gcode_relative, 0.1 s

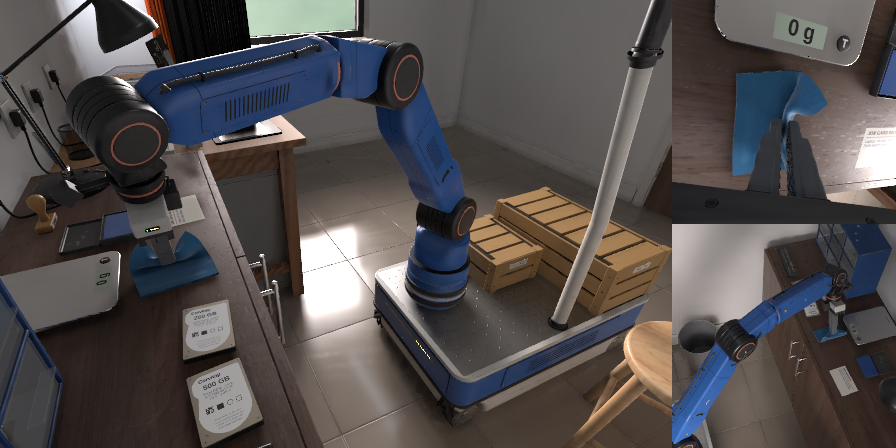R 1050 128 823, 1 -36 -93, 4 -93 36, 7. Camera 992 738 1217, -33 -78 -54, -91 41 -2

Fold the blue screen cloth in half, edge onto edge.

G91 G1 X-0.2 Y4.7 Z-5.1 A-2.2 B0.1 C-0.2 S8.4
